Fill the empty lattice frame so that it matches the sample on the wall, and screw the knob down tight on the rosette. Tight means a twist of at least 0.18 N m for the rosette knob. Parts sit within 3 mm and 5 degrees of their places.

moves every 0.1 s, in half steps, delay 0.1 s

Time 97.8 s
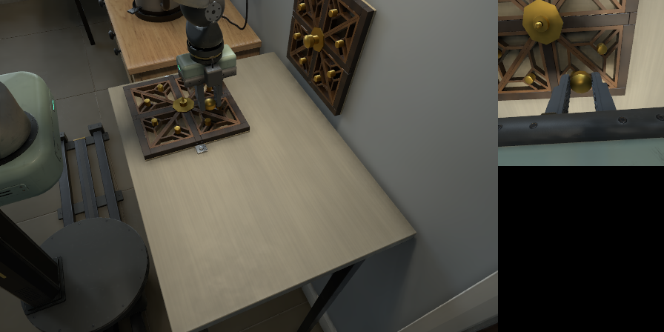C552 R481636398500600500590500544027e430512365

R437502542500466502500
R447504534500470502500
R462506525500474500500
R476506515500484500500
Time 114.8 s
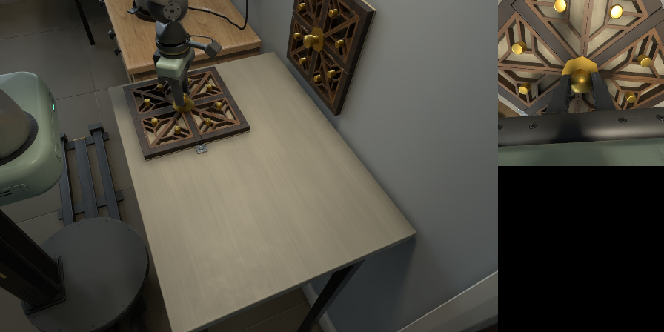C552 R466642408500600500470500405026e419508388

R500500500500604500500
R500500500500604500500
R500500500500602500500
R500500500500602500500
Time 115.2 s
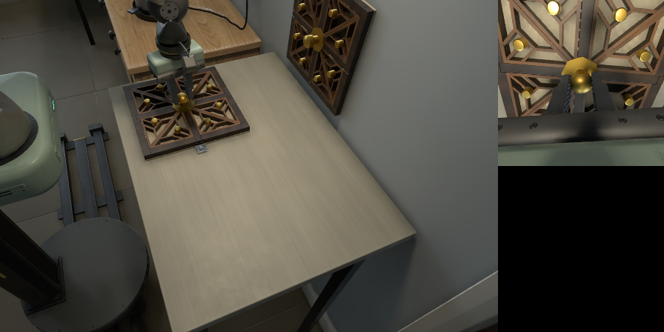C552 R466642408500600500411500455026e416509394

R500500500500602500500
R500500500500600500500
R500500500500586500500
R500500500500566500500
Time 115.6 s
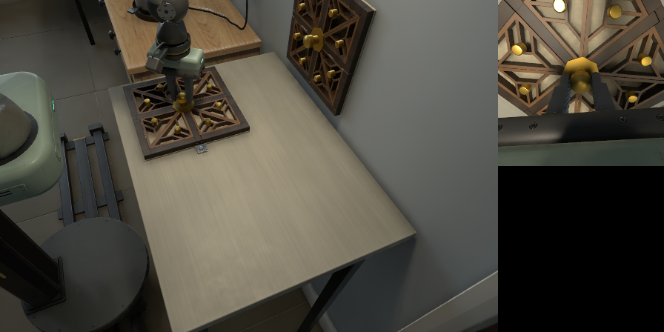C552 R466642408500600500404500529026e414510400

R500500500500538500500
hold
hold
R500500500500476500514
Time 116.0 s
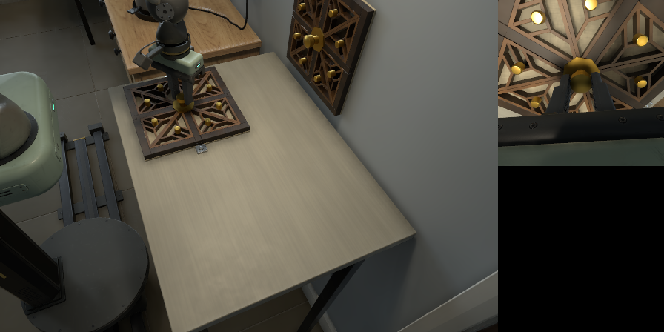C552 R466642408500600500414500551026e412510403

R500500500500450500511
R500500500500424500500
R500500500500406500500
R500500500500398500500
